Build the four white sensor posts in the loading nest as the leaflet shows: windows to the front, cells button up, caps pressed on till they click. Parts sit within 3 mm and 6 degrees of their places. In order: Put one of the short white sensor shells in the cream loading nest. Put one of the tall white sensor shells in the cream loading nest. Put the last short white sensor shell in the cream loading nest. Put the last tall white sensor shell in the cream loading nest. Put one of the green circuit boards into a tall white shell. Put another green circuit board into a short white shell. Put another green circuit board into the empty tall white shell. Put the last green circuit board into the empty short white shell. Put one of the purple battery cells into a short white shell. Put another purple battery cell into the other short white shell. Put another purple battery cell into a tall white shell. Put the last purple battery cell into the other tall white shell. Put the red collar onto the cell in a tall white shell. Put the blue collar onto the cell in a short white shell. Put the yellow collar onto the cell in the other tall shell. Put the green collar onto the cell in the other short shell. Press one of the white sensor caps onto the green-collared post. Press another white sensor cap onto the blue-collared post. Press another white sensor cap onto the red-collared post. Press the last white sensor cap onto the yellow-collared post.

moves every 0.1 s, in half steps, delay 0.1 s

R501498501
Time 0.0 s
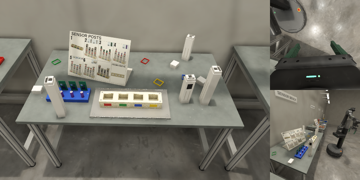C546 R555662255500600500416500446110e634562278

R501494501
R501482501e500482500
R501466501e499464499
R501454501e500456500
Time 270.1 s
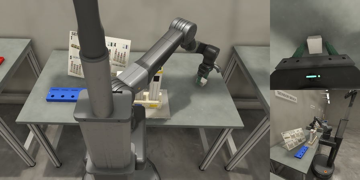C546 R617731493500600499425499434073e555615453

hold
hold
hold
hold
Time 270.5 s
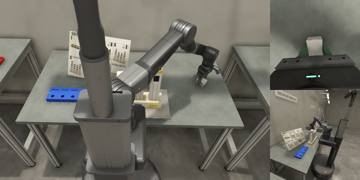C546 R617733493500600499425499434046e555617454

hold
R494480494500498500500
R487460490500496500500
R471438481501492501500
R454424470500486503500
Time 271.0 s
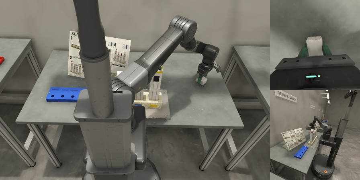C546 R615727492500600500427500432046e554612453

R437414461499482504500
R424414457497480506500
R420412456497478506500
R419408457499478507500
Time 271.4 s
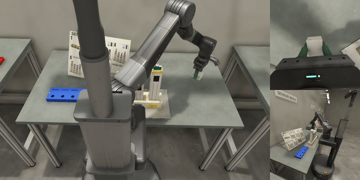C546 R600709484497600499437497422046e546590447

R415406459499478507500
R413408457496478507500
R416408455494478506500
R420408453497478506500
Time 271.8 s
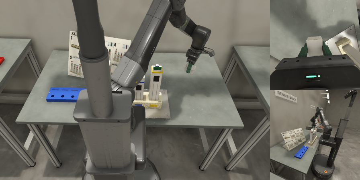C546 R582689475493600497451494413046e533569438

R420408456497478506500
R417410459496478507500
R417410459494478506500
R420410456496478504500
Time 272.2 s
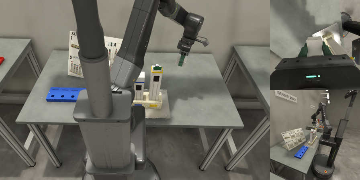C546 R564669466490599493467490406046e518553425

R423412453496478504500
R424420452494478506500
R423444450494478506500
R420470450494478506500
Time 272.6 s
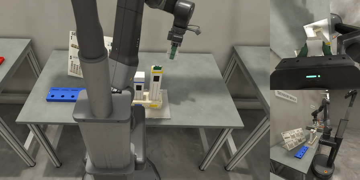C546 R547651456489599489484487402046e502542409

R423496453496478504500
R432514459496480504500
R453522471497488503500
R474522483499494501500
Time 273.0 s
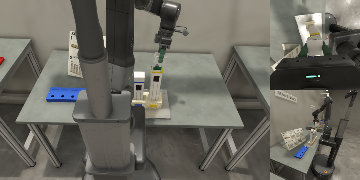C546 R531651446488598484499484401046e493538398

R487518490
R494512494
hold
R499500499
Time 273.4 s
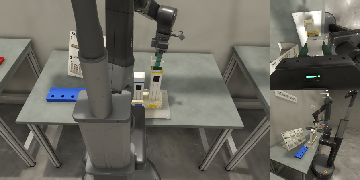C546 R529655444488598483501483401046e492538398

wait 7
R500500500
hold
R500500500
hold
hold
hold
hold
hold
R501502499
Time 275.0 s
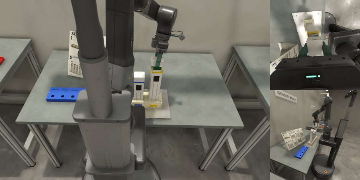C546 R529655444488598483501483401046e492538399

R506504500500498500500
R509506503
R507508501
R503508500
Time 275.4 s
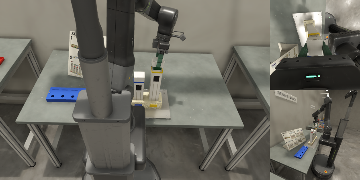C546 R531656445488598483502483401046e493538400

R500508500
R497510500
R497510500
R496506499
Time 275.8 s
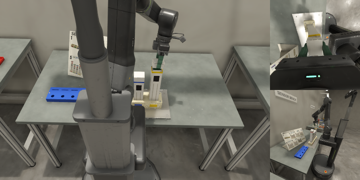C546 R531659445488598483502483401046e494539402

R494502497
R494502497498500487500
R496504499497498475500
R497504500498496470500
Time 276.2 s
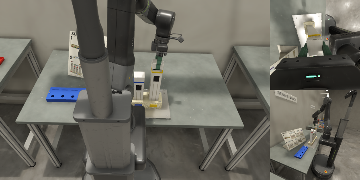C546 R530660445495598482501482402046e493539402

R500504500498496470500
R503502497498498479500
R504502493500498492500
R507500493500500500500
